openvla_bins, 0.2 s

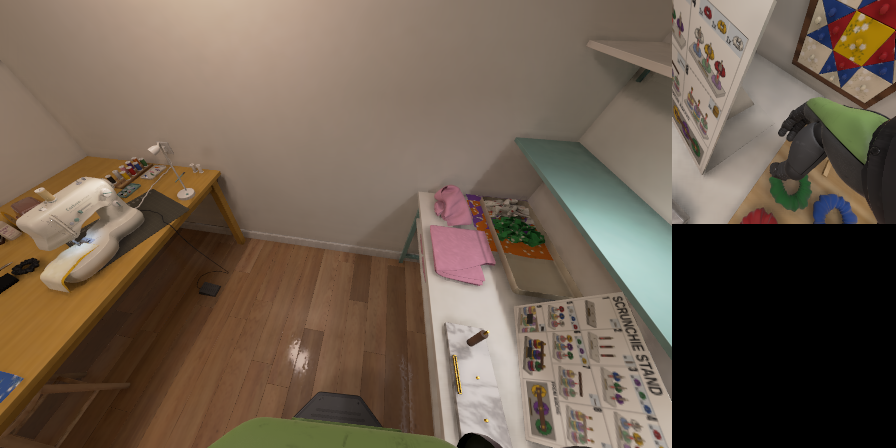R 636 628 477, -28 43 86, 96 13 25, 45, tips 15 17 124, 24 76 126, 6 77 125, -10 40 66. Base. Head 5 48. Camera 1652, 0 -67 -74

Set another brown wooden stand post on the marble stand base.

143 123 118 131 115 107 119 128 128 128 128 128 128 128 128 128 128 128 128 128 128 128 128 128
